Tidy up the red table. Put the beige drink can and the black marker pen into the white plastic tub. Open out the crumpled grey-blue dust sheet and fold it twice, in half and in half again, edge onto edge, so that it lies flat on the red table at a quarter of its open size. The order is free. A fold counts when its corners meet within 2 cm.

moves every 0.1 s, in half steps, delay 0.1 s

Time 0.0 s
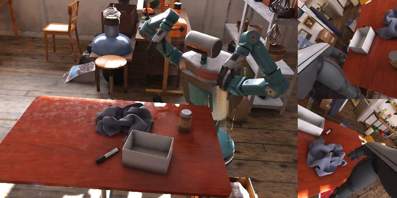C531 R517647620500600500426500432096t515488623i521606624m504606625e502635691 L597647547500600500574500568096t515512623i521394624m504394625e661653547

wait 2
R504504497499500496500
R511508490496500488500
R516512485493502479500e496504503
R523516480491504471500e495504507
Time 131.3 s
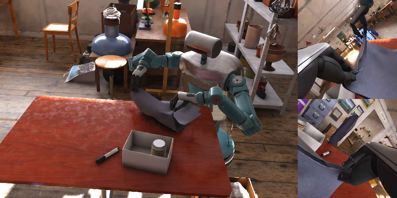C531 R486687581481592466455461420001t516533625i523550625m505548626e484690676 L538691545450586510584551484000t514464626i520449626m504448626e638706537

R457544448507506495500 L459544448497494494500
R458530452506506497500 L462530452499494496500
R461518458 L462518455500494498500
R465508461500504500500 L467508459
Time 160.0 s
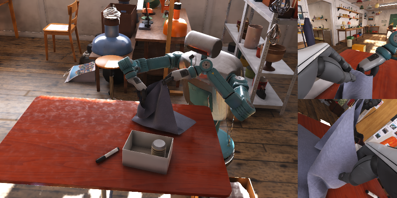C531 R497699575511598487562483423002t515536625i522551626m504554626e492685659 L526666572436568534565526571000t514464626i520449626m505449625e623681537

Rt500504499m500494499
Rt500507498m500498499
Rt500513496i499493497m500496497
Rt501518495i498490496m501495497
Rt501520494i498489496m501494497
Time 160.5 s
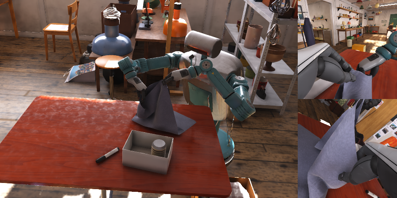C531 R497699575511598487562483423000t515535626i522549625m504552626e492685659 L526666572436568534565526571000t514464626i520449626m505449625e623681537

hold
hold
Ri499488495
hold
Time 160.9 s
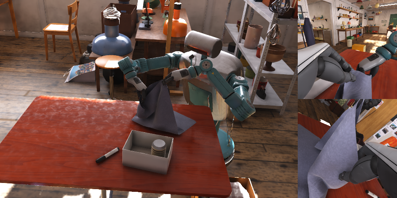C531 R497699575511598487562483423000t515536626i521550626m505552626e492685659 L526666572436568534565526571000t514464626i520449626m505449625e623681537

hold
hold
R501498508500510500500 L505504495500502498500
R503494516498520500500 L511510492497504496500
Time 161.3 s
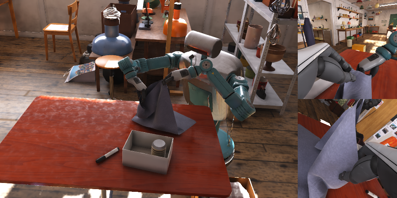C531 R498698575511598487561483423000t515537626i521550626m505552626e492685659 L526666572436569534565526571000t514464626i520449626m505449625e623681537

R502490524498528498500 L516514489495508497500
R505488528498534498500 L520518485495510495500
R507488529498536498500e473502559 L521520482495510495500
R509490529498538498500 L522522484493510493500
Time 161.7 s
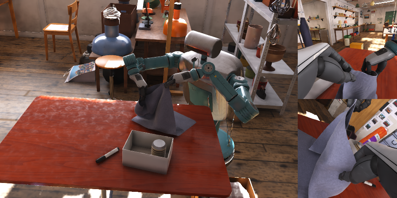C531 R498696580508598483543481412000t515537626i521550626m505552626e487688668 L530669569440572536570526566000t514464626i520449626m505449625e627683536

R510490527498538498500 L524522484493512493500
R514490522498538498500 L526524484493514493500
R519490519496538499500 L530526483490514491500
R523492517496538499500 L532526483489516492500
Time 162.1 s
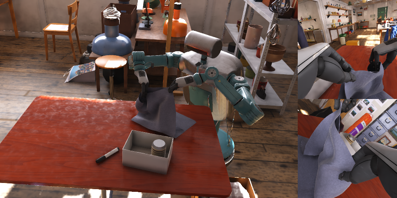C531 R501694585503598479517479404000t515537626i521550626m505552626e483687679 L536675566447576537577526558000t514464626i520449626m505449625e634686535

R526492512496536499500 L534528482489518492500
R532494509496536499500 L535530480487518492500
R535496506494538499500 L538530482487520492500
R537494504492538499500 L538530482485520492500
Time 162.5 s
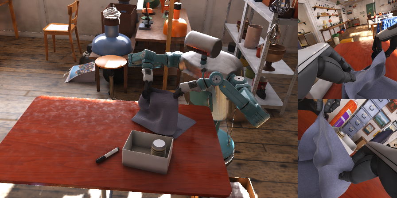C531 R506693587497597476490475404000t515537626i521551626m505552626e483685682 L543681562456582535585526545000t514464626i520449626m505449625e642688535

R539496502494538501500 L540532481485520492500e541506505
R537496502494536501500 L538532482485520492500e544500507
R531496501494530501500 L532526485487518494500e534502507
R522496500496522501500 L523518490489512496500
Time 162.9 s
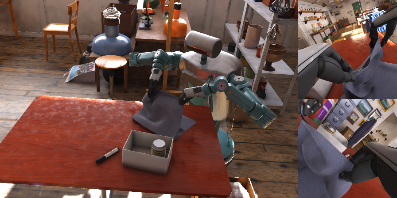C531 R514692587489595472466470411000t515537626i521551626m505551625e484682677 L551688558465588532592526529000t514464626i520450626m505448626e651690536

R510500500 L513510494493506497500
hold
R500500502500500500500
hold
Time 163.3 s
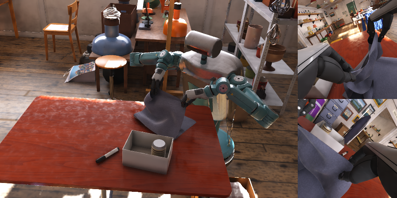C531 R516692587487595472459469414000t515536626i521551626m505550625e486680673 L554689557467590530593526524000t514464626i520449626m505448626e654690537

hold
hold
R498500500
hold
R498498498 L498498498502500500500
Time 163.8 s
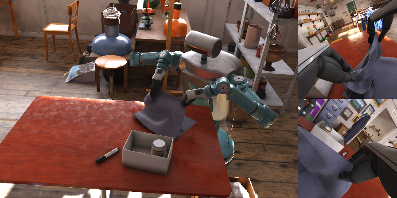C531 R516692587487595472459469414000t515536626i521551626m505550625e486680673 L554689557468590530594526524000t514464626i520449626m505448626e654690537

R492488487 L491490483506496499500
R483476472 L482478464510490498500
R475468459498500500500 L474468450514486498500
R472462452496500503500 L468464442518484497500
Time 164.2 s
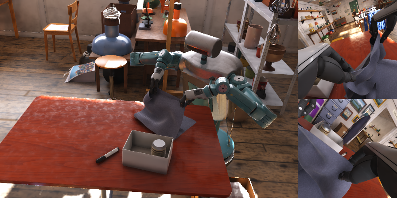C531 R514689583487595472459469414000t515536626i521551626m505550625e487679671 L551686552467588533593524530000t514464626i520450626m505448626e651690536

R470462450e513478480 L468464440518482497500
R472462450496498501500e513478480 L470468440518482497500
R470468450496500501500 L468472442518482497500
R470476450494500503500 L468480442518482497500
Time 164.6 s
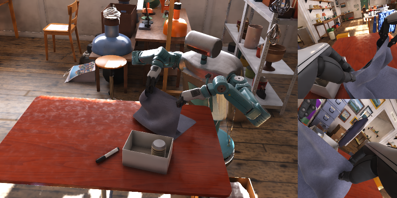C531 R508681573486594470459467415000t515536626i521551626m505550625e490674666 L544679540464584541589516543000t514464626i520450626m505448626e642687535

R470482452494500503500 L469484444518482497500
R470486454494500503500 L471490448518484497500
R470494454494500503500 L470496450517484495500
R471498456492500503500 L472498450517484495500
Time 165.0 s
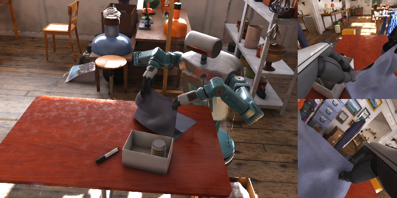C531 R502678563484593467459464416000t515536626i521551626m505550625e493673661 L537676529462579548583507555000t514464626i520450626m505448626e633685535

R469500460492500503500 L472500454518486497500
R471504460492500503500 L473504456518486497500e469484507
R473506460494502503500 L473506458518484497500
R474506462494502503500 L475504457518484497500
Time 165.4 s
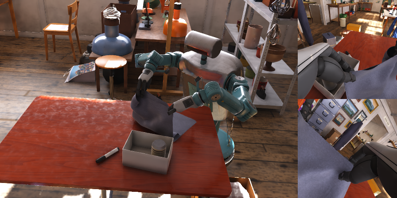C531 R496678554482591463460459418000t515536626i521551626m505550625e495674657 L531676520458573554577496564000t514464626i520450626m505448626e625682536

R474504462492502503500 L475506457518486497500
R474506462492500503500 L475506457516486499500
R476504465494500503500 L478506463514486500500
R481504473494502503500 L481504469512486500500
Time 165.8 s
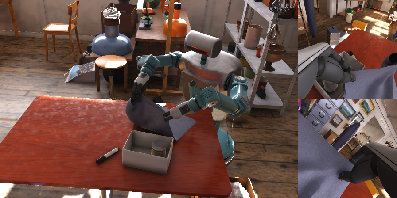C531 R491679546480589460460455420000t515536626i521551626m505550625e498675652 L526677511454566559570486570000t514464626i520450626m505448626e616678539

R487502484 L489502480508492499500
hold
hold
L500500500
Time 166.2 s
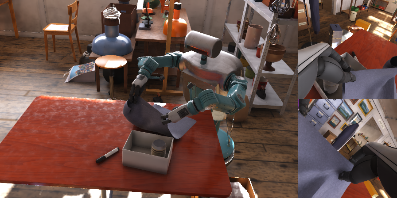C531 R489679543478588459459453421000t515536626i521551626m505550625e500676650 L523678508451563560567482572000t514464626i520450626m505448626e611675541

hold
hold
hold
R500500500
hold
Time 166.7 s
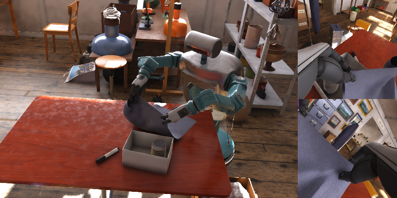C531 R489679543478588458459453422000t515536626i521551626m505550625e500676650 L523678508451563560567482573000t514464626i520450626m505448626e611675541

L500498500496502501500
R500498500e500492502 L500494498492506501500
R500496498 L498490498486512500500
R500494498 L498488498480516501500
